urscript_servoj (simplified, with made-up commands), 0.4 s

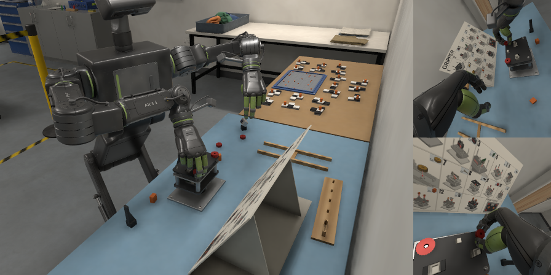R joints 93 15 -95 114 57 -99 112, 435 2 130, 0 1 -100, 97 -25 0, 17, tips 14 30 124, 24 62 125, 6 63 125, -10 41 57, -22 41 51. L joints 128 87 -111 132 96 -64 10, 365 271 214, 1 0 -100, -80 60 0, 30, tips 16 -24 124, 23 -69 126, 6 -69 126, -9 -40 66, -21 -39 60. Torso joints 375. Base. Camera 1053 -429 673, -69 52 -50, 61 79 -2
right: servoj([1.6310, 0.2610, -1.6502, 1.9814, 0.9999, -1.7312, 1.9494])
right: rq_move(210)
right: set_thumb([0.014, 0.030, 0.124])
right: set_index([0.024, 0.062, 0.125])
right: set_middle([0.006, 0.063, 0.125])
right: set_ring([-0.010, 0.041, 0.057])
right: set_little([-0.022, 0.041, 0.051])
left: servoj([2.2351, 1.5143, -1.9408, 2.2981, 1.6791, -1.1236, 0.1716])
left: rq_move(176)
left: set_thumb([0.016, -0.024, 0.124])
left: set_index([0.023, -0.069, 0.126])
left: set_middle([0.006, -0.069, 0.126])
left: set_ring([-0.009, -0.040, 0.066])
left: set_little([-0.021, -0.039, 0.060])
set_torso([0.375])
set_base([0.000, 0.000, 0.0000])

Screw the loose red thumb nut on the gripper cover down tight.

right: servoj([1.8189, -0.0027, -1.8565, 1.6407, 1.4873, -1.8411, 2.6175])
right: rq_move(249)
right: set_thumb([0.017, 0.043, 0.121])
right: set_index([0.023, 0.056, 0.123])
right: set_middle([0.006, 0.055, 0.122])
right: set_ring([-0.010, 0.042, 0.056])
right: set_little([-0.021, 0.041, 0.051])
left: servoj([2.2334, 1.5122, -1.9422, 2.2985, 1.6767, -1.1207, 0.1739])
left: rq_move(177)
left: set_thumb([0.016, -0.025, 0.124])
left: set_middle([0.006, -0.069, 0.125])
left: set_ring([-0.010, -0.039, 0.065])
left: set_little([-0.021, -0.039, 0.059])
set_base([0.000, 0.000, 0.0007])
